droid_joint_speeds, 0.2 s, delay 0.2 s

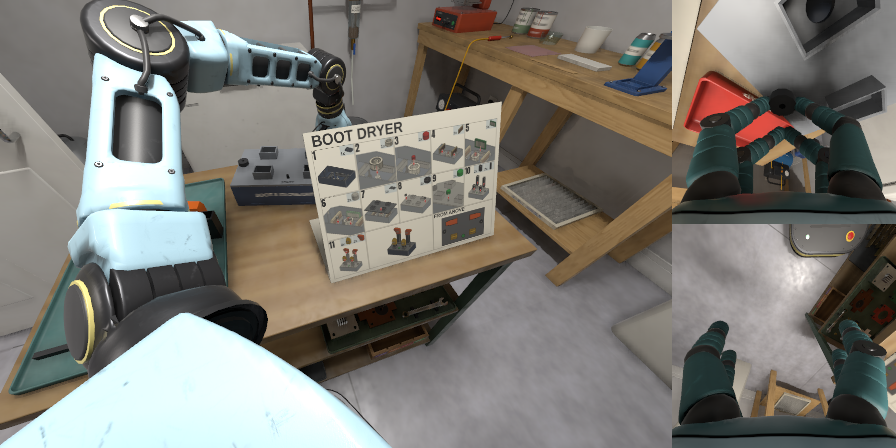R joints -11 131 25 119 -49 79 129, 382 -260 184, 0 0 -100, 0 100 0, 112, tips 19 -66 131, 19 66 131, -19 66 131, -19 -66 131. L joints -39 128 22 81 -61 60 107, 558 448 100, 25 4 -97, -17 99 0, 21, tips 19 17 130, 19 -20 130, -19 -4 128, -19 6 128. Torso joints 574. Base. Head 42 48. Camera 112 54 473, 49 45 -75, 67 -74 0

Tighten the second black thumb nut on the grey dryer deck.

[0.00, 0.00, 0.00, 0.00, 0.00, 0.00, 0.00, 0.00, 0.000, 0.000, 0.000, 0.000, 0.000, 0.000, 0.000, 0.000, 0.000, 0.000, 0.000, 0.000, -0.12, -0.08, 0.17, -0.12, 0.12, 0.11, -0.87, 0.95, 0.000, 0.000, 0.000, 0.000, 0.000, 0.000, 0.000, 0.000, 0.000, 0.000, 0.000, 0.000, 0.000, 0.000, 0.000, 0.00, 0.00, 0.00]
